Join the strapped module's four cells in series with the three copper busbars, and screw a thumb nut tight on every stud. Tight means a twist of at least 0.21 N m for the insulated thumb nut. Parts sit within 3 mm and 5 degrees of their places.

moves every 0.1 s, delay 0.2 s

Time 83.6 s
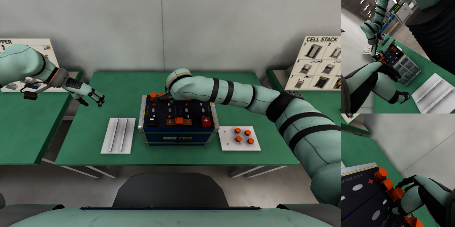C557 R500616346499600500482500598024t512517605i517573606m506536559e579577305 L425605330501600500400501498038t513486604i518435605m503435605e371545269 E500554

R465497506i499501500m499500502
R459497489
R472497474t511504501
R492496470t516513501i500501500
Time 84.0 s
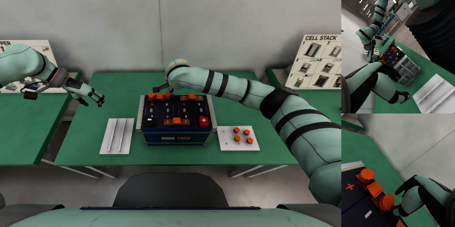C557 R495617354500600499483501599020t503514604i513558605m505536561e569576307 L424605330500600500400500498038t513486604i518435605m503435605e368545269 E500554

R519498479t505506500e522501495
R538498491t501501500
R539498507t499499500i501490499
R530499522i498485499
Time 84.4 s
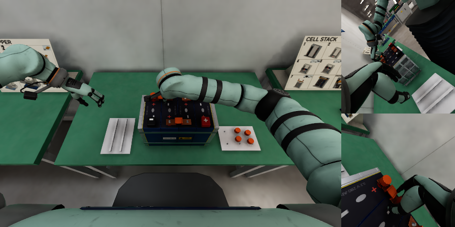C557 R491616345500600500483500599021t513518605i512568606m505536562e571578306 L425606330501600500400501498038t513486604i518435605m503435605e370545269 E500554

R503498525i500489499
R477498521i500498500
R463498505i500501500m500500501
R462498488
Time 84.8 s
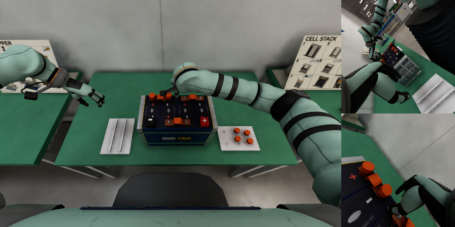C557 R501617352499600499483501599017t513518604i513559605m505536562e576576305 L424605330500600500400500498038t513486604i518435605m503435605e368545269 E500554

R475497474t513507501
R496498470t514513500
R522499478t504505500
R539498492t500501500
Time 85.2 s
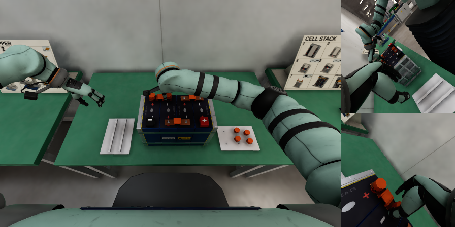C557 R489616349500600499483501599021t510514605i513560605m505536562e566577307 L424606330500600500400500498038t513486604i518435605m503435605e369545269 E500554

R539498510e530494496
R535498527
R515499529i492486499
R485499522i498495499
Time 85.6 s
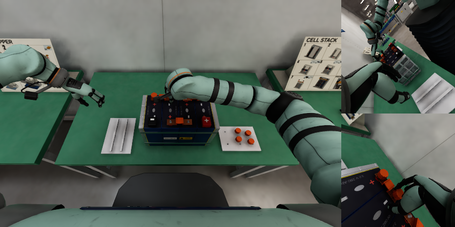C557 R500616346499600500481500598023t513519604i520572606m505536562e580577305 L425606330501600500400501498038t513486604i518435605m503435605e372545270 E500554

R465499504i500499500
R459498486i500501500
R472497473t509501501
R492497470t515509501
